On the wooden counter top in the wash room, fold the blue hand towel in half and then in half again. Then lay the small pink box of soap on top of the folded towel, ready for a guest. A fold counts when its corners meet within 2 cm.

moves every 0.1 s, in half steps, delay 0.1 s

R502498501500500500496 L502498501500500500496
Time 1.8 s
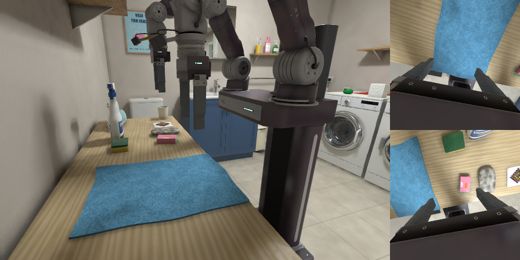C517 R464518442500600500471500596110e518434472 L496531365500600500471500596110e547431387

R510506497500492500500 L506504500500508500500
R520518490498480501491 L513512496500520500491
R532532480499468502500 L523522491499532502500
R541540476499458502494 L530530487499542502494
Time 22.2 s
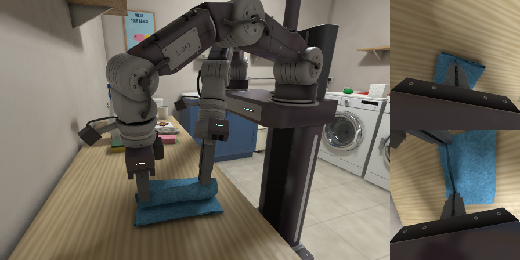C517 R503565348488594467474529592005e529472425 L469568340495598520473479594005e520475360

hold
hold
R501498502
L499498504
hold
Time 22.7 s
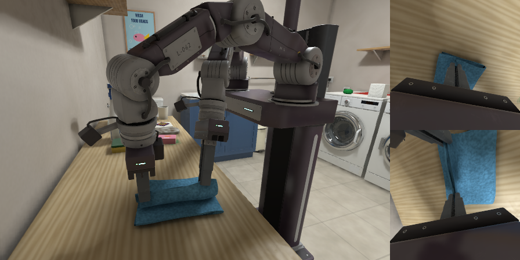C517 R503565348488594467474529592005e529472425 L469568340495598520473480594005e520475360

hold
R501496502
hold
hold
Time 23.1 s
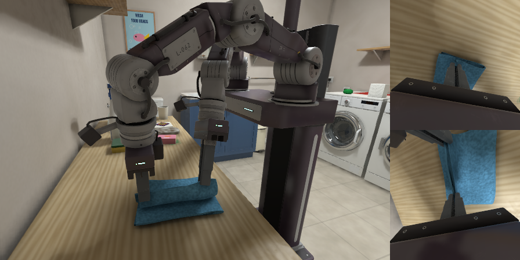C517 R503565348488594467474529592005e529472425 L469568341495598520473480594005e520475361

hold
R507506488498500499500 L505506495
R510514476 L506514486
R509524479 L506516484
R505528490498500501510 L505512488500500500510
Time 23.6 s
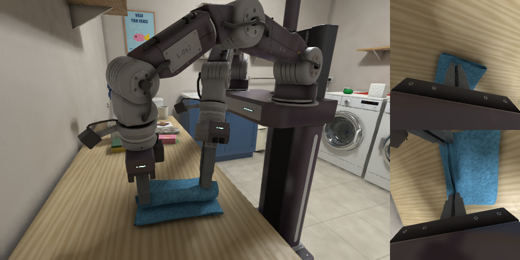C517 R504566346489594467474529592005e529476424 L469570339495598520473479594005e520477359

R501518498498500501508 L503506495498500501507
R501506502499498498514 L502502499498500501513
R501502502 L502498499
R501496498 L503496495
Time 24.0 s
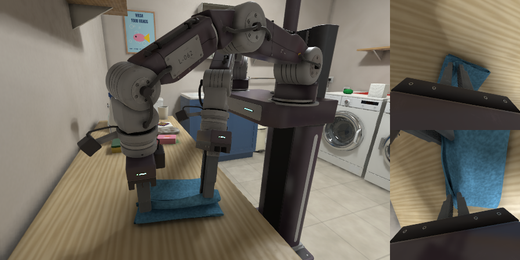C517 R504570344489594467474530592013e529480422 L470571337494598520473479594012e520479358

R507496488498500501500 L506496486
R510498476494500502500 L510498476
R511498472490500503500 L511498472
R511492472488500501512 L511494472500500500512
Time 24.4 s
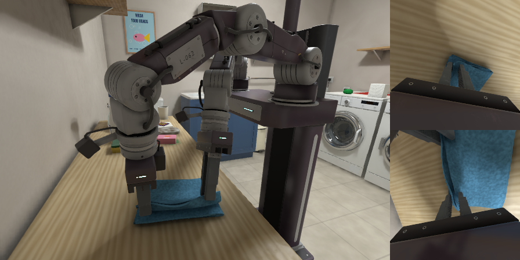C517 R505570341489593465473531591019e529483422 L470571334494598520473479594018e521480357

R509478479488500501500 L509480479
R505466490488500503500 L506468486498500501494
R501460502 L508470483497500503500
R498462515496500501510 L511482474497498505490
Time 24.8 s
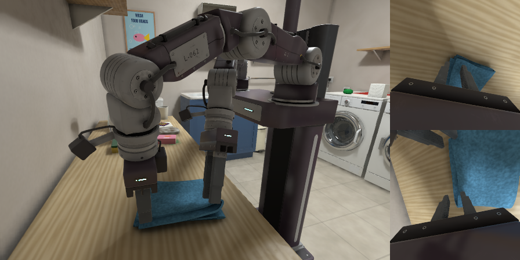C517 R506567336488590458473538589031e531480422 L472568329494598520473479594028e522481355

R492466531504500499500 L513492467497498505500
R489472543512500499500 L512498468495500505500
R493482533 L507500479
L503498495498500501500
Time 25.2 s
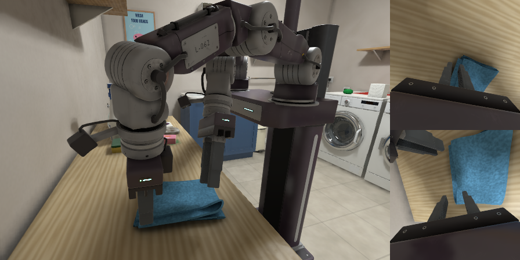C517 R505560341488591460473536589041e530471425 L474566322491598518473480594018e525480352

hold
hold
hold
R523506491485502500460 L501512502493506496482
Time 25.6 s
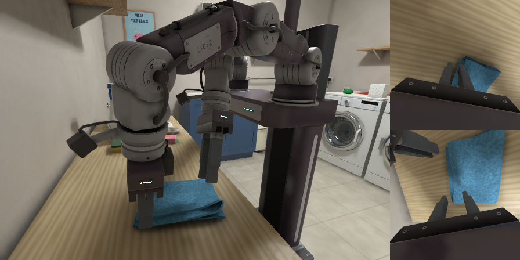C517 R505559343488591461473534590041e530470425 L474566321490598517474481595018e525480352

R541514482471504502500 L498528501485514492500
R538520474471504502500 L495536504483518490500
R525524470477504500500 L494536502483516490500
R512530476 L497536505488510493500
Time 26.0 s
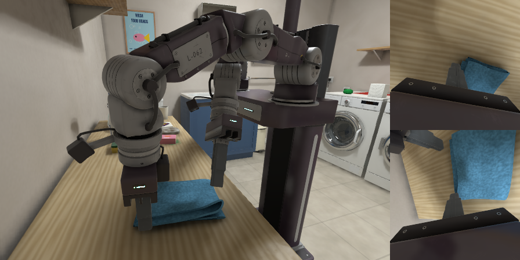C517 R510562339486585449474547585000e533468425 L473571321496599510481490598000e522483354

R506532484498500499500 L498534509
R505530490 L501520510
R505528496 L501504510
R504520499 L501496516
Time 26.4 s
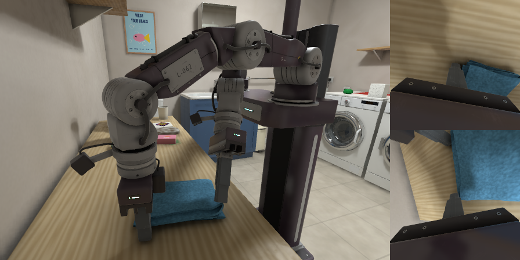C517 R512569335486583446476550583000e533475422 L473578322500600505485495599000e520487356

R502512499 L500496521
L498498521
R501500502 L499498519
L500498515
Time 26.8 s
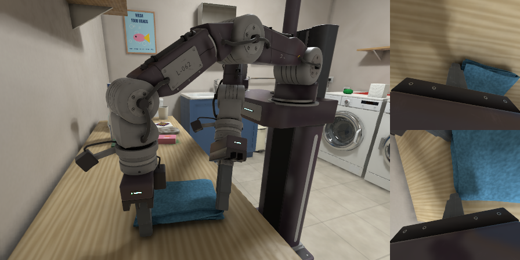C517 R512572334486583446476550583000e534478422 L472578326499600505485495599000e520484358

R501494504 L500496508
R501484504 L502496499
R500472506500500500520 L504494491502500501500
R499460513 L505482482505500505500
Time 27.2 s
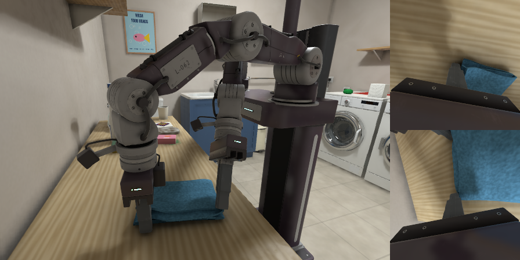C517 R512571334486583446476550583000e534477422 L472578327499600505485495599000e519483358

R496452522502500501540 L506466471509500508500
R489446543511498501500 L508446462510500512500
R484450559517496501500 L509436458510500514500
R488466545515498500500 L507452473505500511500
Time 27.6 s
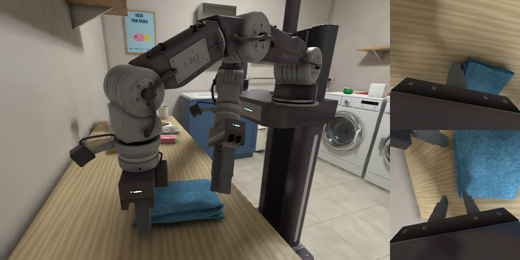C517 R511562339486584448475548584040e533468425 L473572321494599510485489598000e523483354

hold
hold
L501498502500500500500
hold
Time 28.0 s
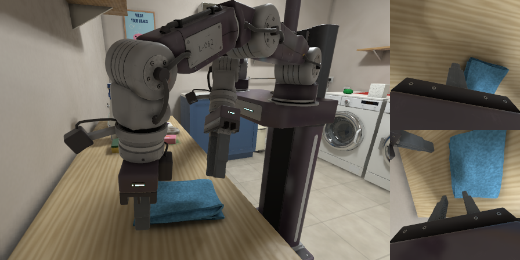C517 R509558344487587453474543587040e533463428 L474566317489599513486486598000e525481351

hold
hold
R493492540504500501500 L499496534499500498510
R483488580509500502500 L498492567499502498514
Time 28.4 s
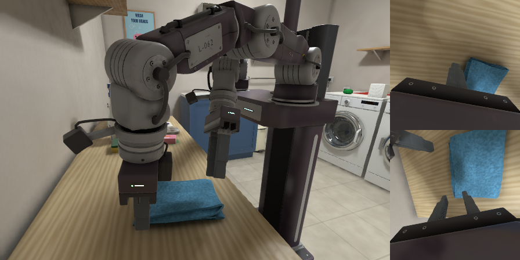C517 R509558345487588454474542587040e533463428 L474566318490599513486486598000e525482351

R474480620513502502500 L496486601499502496500
R467478645515502502500 L495484622498502494509
R464476656519502501500 L496484632498504494500
R463476660521502500500 L495484635498504494509
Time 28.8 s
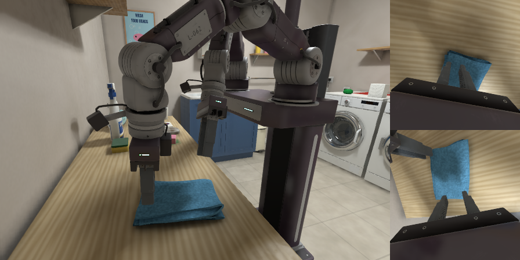C517 R503554370485591461474534590040e531450437 L472564339493599512487488598023e523467361

R463476662521502502500 L495484635498504494500
R461476663521502500500 L493486637498504494509
R461478663523502500500 L494486639498504494500
R462478665522502498500 L493486637499502496509
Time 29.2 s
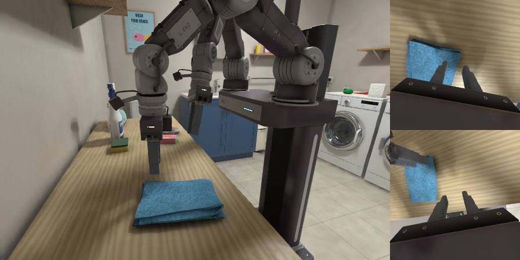C517 R495549402485595474475522594040e528437454 L471561367497600509489491599041e521456377

R462478665522502498500 L493484637499502496500
R464480664520502498500 L493484637499504496509
R463484662520502498500 L493486635497504497500
R463484662518502497500 L493486635497504497509
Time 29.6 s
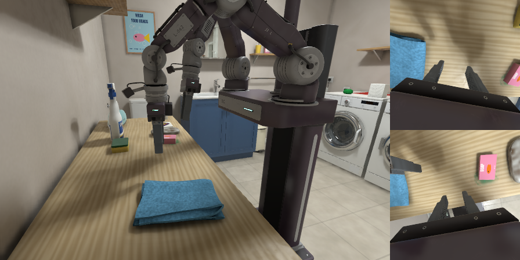C517 R487545436486598486476510597040e528430470 L470558395499600506491494599059e520451393

R461486663517502495500 L493486635
R463486662517502493500 L493488635498502499507
R463486662515500494500 L492492633498504501500
R465486660512500492500 L494498631498504501500
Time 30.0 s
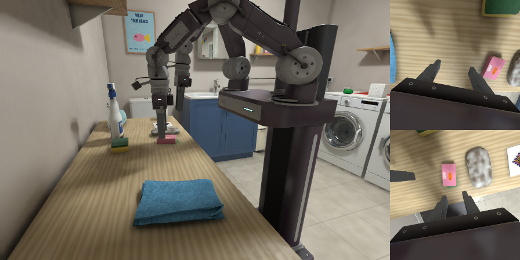C517 R479542468491599495477503597040e528427482 L468556422501600503493497600075e520452409

R466486651510500491500 L495510620498502501500
R470488635508502491500 L495522607498502501500
R475490615507502494500 L494526589
R479490595507500494500 L496526572501502502503
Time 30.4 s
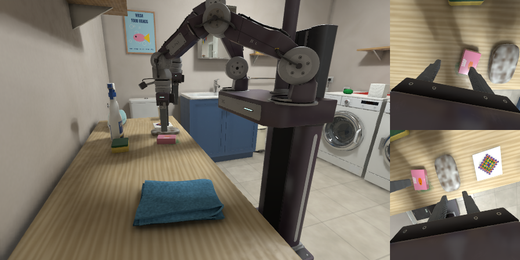C517 R473540498497600498477501597040e523429492 L467559446501600500495500600075e519460423

R485490571 L499522554
R490492551503500497500 L501516539
R496496528 L502508520
hold
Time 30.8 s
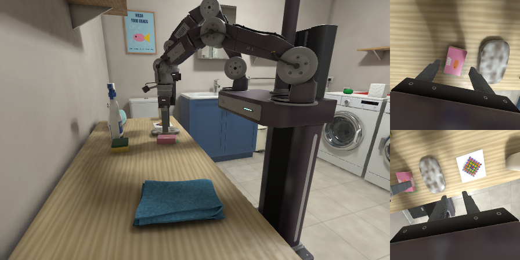C517 R469538512500600499477501597040e519431498 L466563457500600500496500600078e518468430

hold
hold
hold
hold
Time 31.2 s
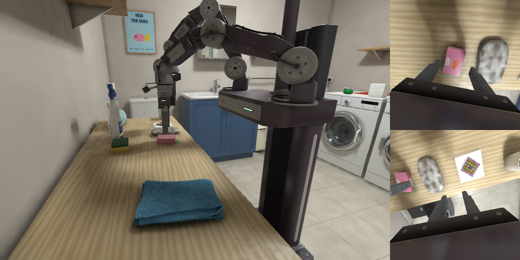C517 R469539512500600500477500597040e518432498 L466563457500600500496500600078e518468430

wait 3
R503498497 L503498495
hold
R503498497
hold
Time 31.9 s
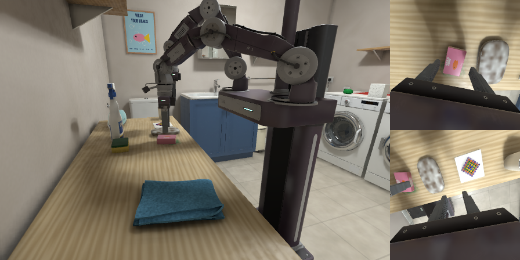C517 R469539512500600500477500597040e518432498 L466563457500600500496500600078e518468430

hold
L501520496
L500542494498498501500
L500548494
L501542498
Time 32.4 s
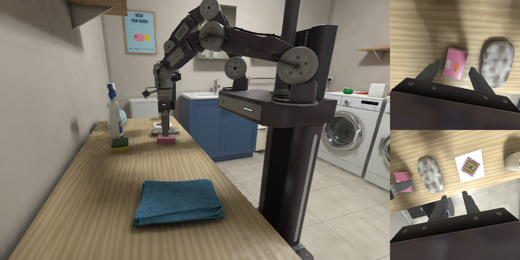C517 R469539512500600500477500597040e518432498 L466569456500600499495501600078e517471430

L502534499
L502524499
hold
L501502498
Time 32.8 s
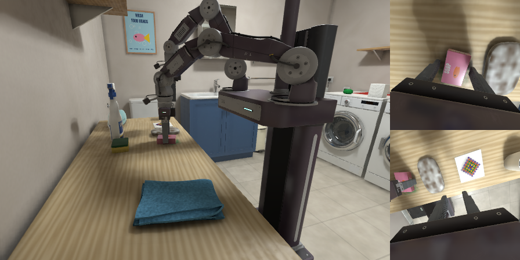C517 R469539512500600500477500597040e518431498 L466576456500600499495501600078e515475431

hold
L502498499502500499496
hold
L504498499500500500496
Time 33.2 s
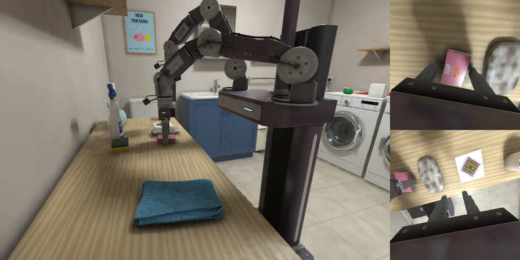C517 R469539512500600500477500597040e518432498 L466576456500600500495500600074e515476431

L504498499500500500496
L502498499
L501498498500500500496
hold
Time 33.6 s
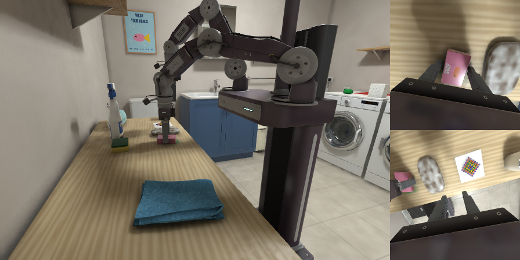C517 R469539512500600500477500597040e518432498 L466576456500600500495500600066e515476431

L502498499501500502496
L502498499
L502498499500500500496
hold
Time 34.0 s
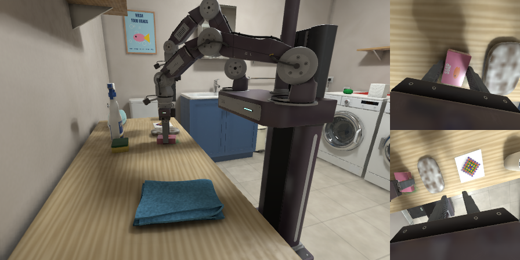C517 R469539512500600500477500597040e518432498 L466576456500600500495500600058e515475431

L502498499500500500496
hold
L504498499500500500496
hold
L502498499500500500496
L501498498500500500505
hold
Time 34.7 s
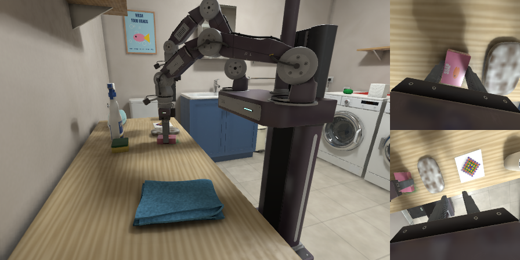C517 R469539512500600500477500597040e518432498 L466576456500600500495500600055e515476431

hold
hold
L504476491
L507450479
L510426462
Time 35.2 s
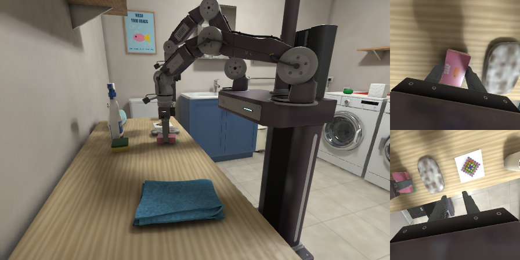C517 R469539512500600500477500597040e518432498 L466573455500600500495500600055e515474431

L516420441
L521440413
L525468391
L526488380499498498500
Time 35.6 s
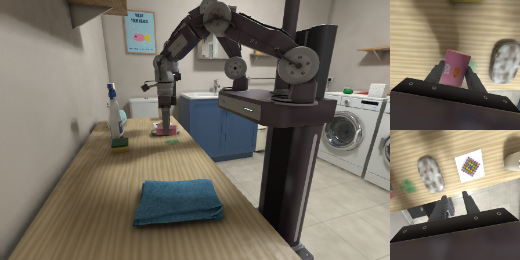C517 R470539512500600500477500597040e518432498 L469560441500600500495500600055e519459423

L527494376
L527498376
L527498376
L529498375498498501500
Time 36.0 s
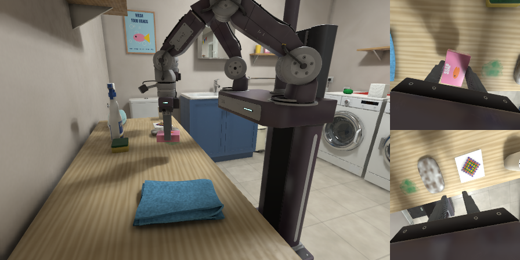C517 R469539512500600500477500597040e518432498 L474559416500600501494499600055e522450409

L529498375
L527498376
L527498376
L527498376
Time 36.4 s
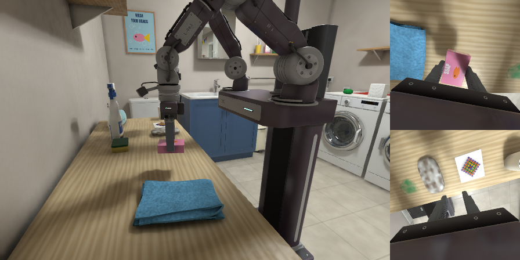C517 R469539512500600500477500597040e518432498 L479559390500600501493499600055e524446396

L527498376
L526498378496498499500
L525502383
L523514398
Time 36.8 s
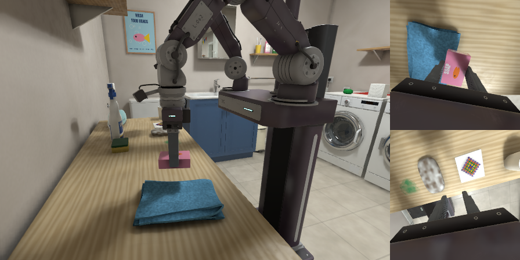C517 R469539512500600500477500597040e518432498 L484559365500600501493499600055e527446383

R502498499 L518528418
L513538444
L507544467
L505538482
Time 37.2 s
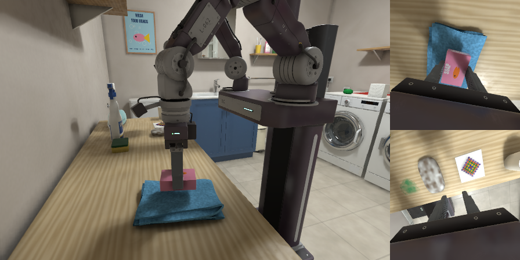C517 R469538512500600500477500597040e518432498 L487565350500600500492500600055e527451373

L503526489
hold
L502502499
hold
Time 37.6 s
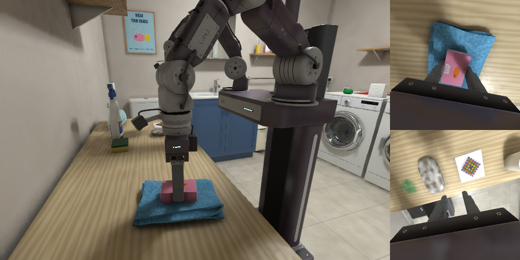C517 R469538512500600500477500597040e518431498 L488570348500600499492501600055e525455370

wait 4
L501498502
hold
hold
hold
L502498499500500500519
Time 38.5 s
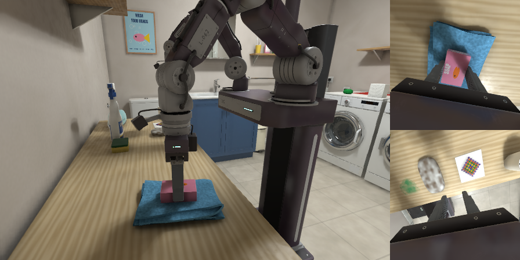C517 R469538512500600500477500597040e518432498 L487570349500600499492501600055e525455370

hold
hold
hold
hold
hold
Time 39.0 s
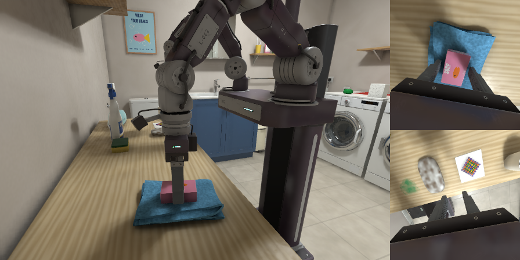C517 R469538512500600500477500597040e518432498 L487570349500600499492501600074e525455370

L502486499
L502462501
L504434499
L512410497
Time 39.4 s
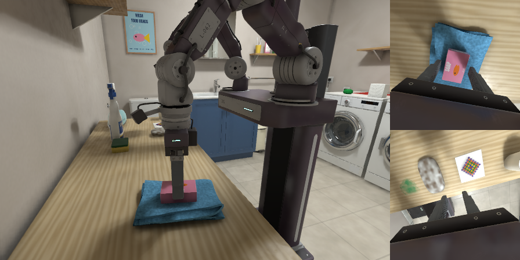C517 R469538512500600500477500597040e518432498 L488565349500600499492501600074e526453371

L527402486
L548408472
L562424462
L563438459
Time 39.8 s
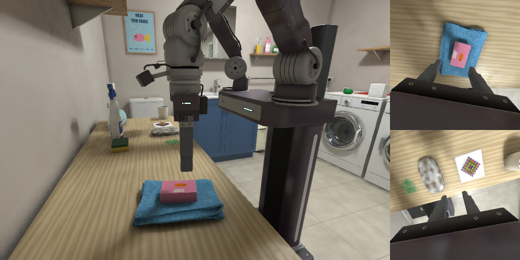C517 R469538512500600500477500597040e518432498 L494546345499600499493501600074e536442374

L557452465
L546460472
L534474482
L518488491
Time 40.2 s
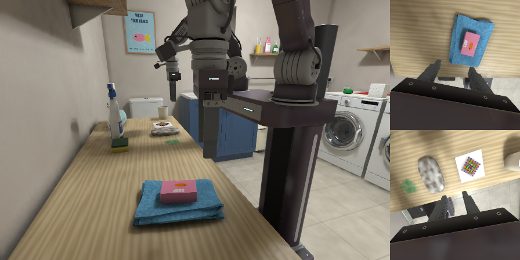C517 R469538512500600500477500597040e518432498 L504537338499600499493500600074e546436374

hold
hold
hold
hold
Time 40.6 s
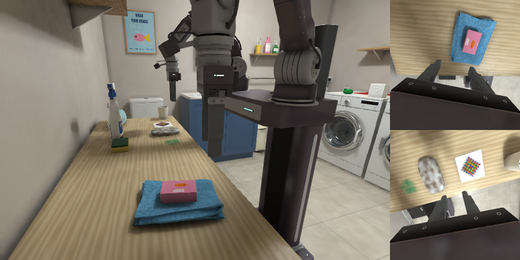C517 R469538512500600500477500597040e518432498 L505536337500600499492501600074e547436374

L502498501
hold
hold
hold
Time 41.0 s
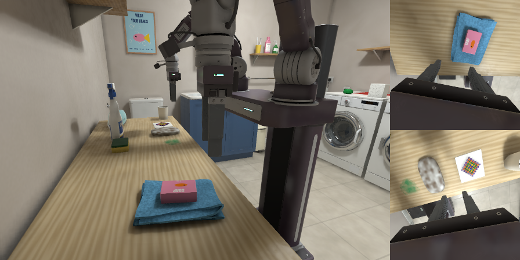C517 R469538512500600500477500597040e518432498 L506536337500600499492501600074e547436374

hold
hold
hold
hold
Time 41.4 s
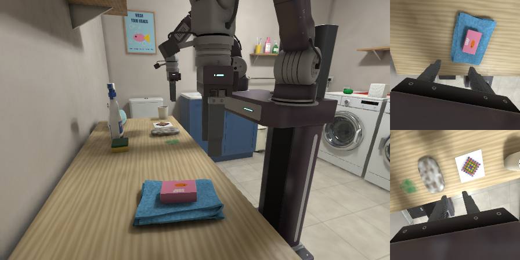C517 R469538512500600500477500597040e518432498 L506536337500600499492501600074e547436374

done
